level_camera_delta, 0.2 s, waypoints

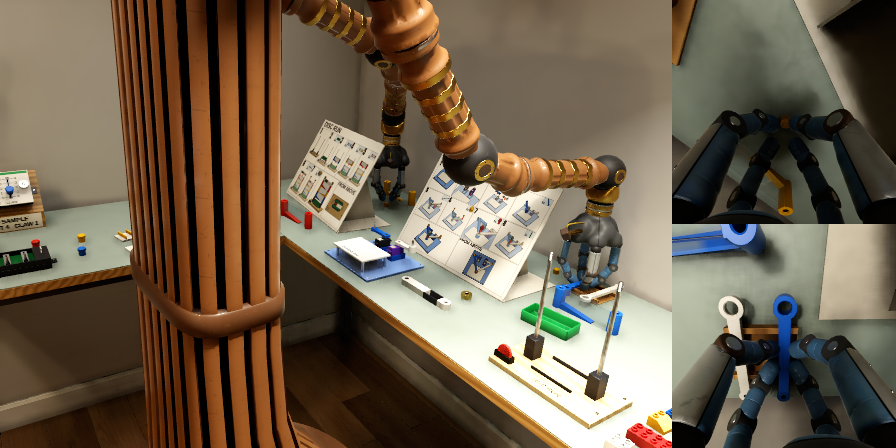R 650 624 1299, 0 100 0, 25 0 97, 20, tips 0 -20 178, 20 1 178, 1 20 178, -19 -2 178. L 203 608 1892, 0 100 0, -77 0 -63, 24, tips 0 22 179, 22 0 179, 0 -22 179, -22 0 179. Base. Camera 652, 1 36 93, 100 -4 0

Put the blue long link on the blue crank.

R500500500500500500485t500505498i493498496m498492496r507503496 L500500500500500500501t500500500i500500500m500500500r500500500 B500500500
